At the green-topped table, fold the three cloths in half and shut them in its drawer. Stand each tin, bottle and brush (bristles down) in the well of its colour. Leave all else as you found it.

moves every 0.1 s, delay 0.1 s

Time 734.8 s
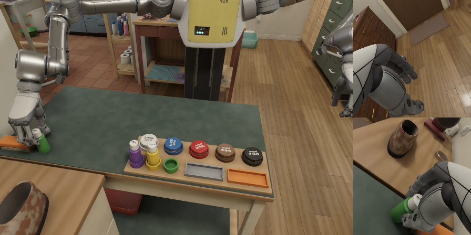C539 R389627384500600499485499401028t515529634i525573636m507573635r489544570e391554496 L638612405500600500494500600042t514479635i525420635m507420635r488419631e687525496

Rt501516495i499491497m500492497r500500497
Rt501515495r500500497
Rt501515496r500500497
Rt501517495m499492497r500500497
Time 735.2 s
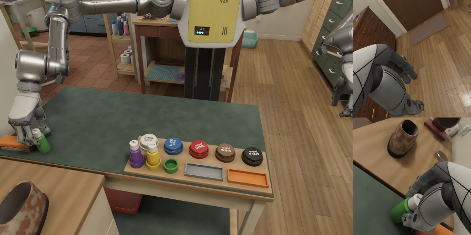C539 R389627384500600499485499401027t515530634i526572635m507573635r489544566e391554496 L638612405500600500494500600042t514479635i525420635m507420635r488419631e687525496

Rt501518495r500501497
Rt501518495m500491497r500501497
R501498501t501518495i499491498
R501494501t501518495r500501498
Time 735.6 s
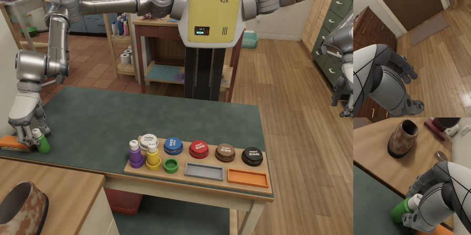C539 R389627384500600499485499401027t515530634i525572635m506573635r489544563e391554496 L638612405500600500494500600042t514479635i525420635m507420635r488419631e687525496

R501489501t501518495
R503483501t501518495r500501499
R507480502t501518495r500501499
R518478503t501518495
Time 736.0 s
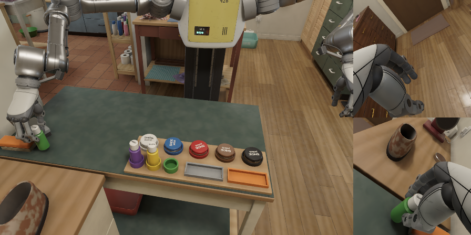C539 R389622384500600498485498401027t515530634i526572635m507573635r489546561e391552497 L638612405500600500494500600042t514479635i525420635m507420635r488419631e687525496

R530478504500499500500t501518495
R538481503500498500500t501518495
R541486503500498500500t501518495e501496498
R541490503500498499500t501518495e502495495
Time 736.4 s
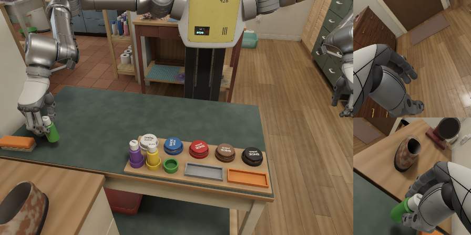C539 R402614386499600498487498401027t515530634i526572635m507573635r489546560e391549499 L638612405500600500494500600042t514479634i525420635m507420635r488419631e687525496

R540492503500498499500t501518495e502498494
R540493503t501518495
R540493504500498500500t501518495
R541494503t501518495
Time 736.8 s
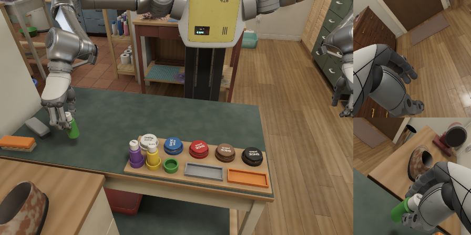C539 R419611387500600498489498401027t515530634i526572635m507573635r489546560e392547497 L638612405500600500494500600042t514479634i525420635m507420635r488419631e687525496

R541494502500498500500t501518495
R541495502501498500500t501518495
R541496501501498499500t501518495
R540497500500498499500t501518495
